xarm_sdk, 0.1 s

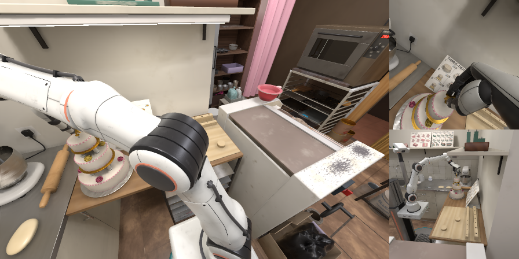R 561 451 1263, 4 1 -100, 100 2 4, 2, tips 22 51 177, 34 75 178, 9 74 178, -14 61 79, -31 60 73. Base. Camera 20 129 1599, 70 -26 -66, -35 -94 0
arm.set_servo_cartesian([561.1, 450.8, 1263.3, 177.5, -0.3, 91.4])
arm.set_gripper_position(11)
arm.move_thumb(21.6, 51.5, 176.6)
arm.move_index(33.8, 74.7, 178.4)
arm.move_middle(8.9, 74.4, 178.2)
arm.move_ring(-14.5, 61.1, 79.3)
arm.move_little(-31.3, 59.7, 72.5)
base.move(0.0, 0.0, 0.0)

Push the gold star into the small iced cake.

arm.set_servo_cartesian([561.3, 450.3, 1258.2, 177.5, -0.4, 91.3])
arm.set_gripper_position(0)
arm.move_thumb(22.5, 59.5, 174.4)
arm.move_index(33.1, 71.1, 176.9)
arm.move_middle(8.1, 70.3, 176.7)
arm.move_ring(-14.8, 61.6, 78.9)
arm.move_little(-30.7, 59.6, 72.6)
base.move(0.0, -0.1, 0.0)
